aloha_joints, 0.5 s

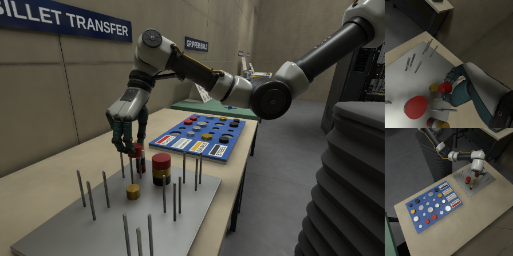R joints 42 3 74 37 -99 -57, 583 -159 134, 1 0 -100, 39 92 0, 26, tips 15 25 124, 24 66 125, 6 66 125, -10 41 57, -22 41 52. Torso joints 457. Base. Camera 463 276 339, -5 -94 -34, -100 4 3
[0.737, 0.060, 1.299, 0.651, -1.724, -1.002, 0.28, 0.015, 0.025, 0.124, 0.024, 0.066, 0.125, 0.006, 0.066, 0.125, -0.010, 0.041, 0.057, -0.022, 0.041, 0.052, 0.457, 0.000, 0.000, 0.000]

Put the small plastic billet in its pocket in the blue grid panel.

[0.625, 0.314, 1.511, 0.812, -1.697, -0.754, 0.12, 0.016, 0.046, 0.118, 0.022, 0.056, 0.122, 0.006, 0.055, 0.121, -0.011, 0.042, 0.056, -0.022, 0.042, 0.051, 0.457, 0.000, 0.000, 0.000]
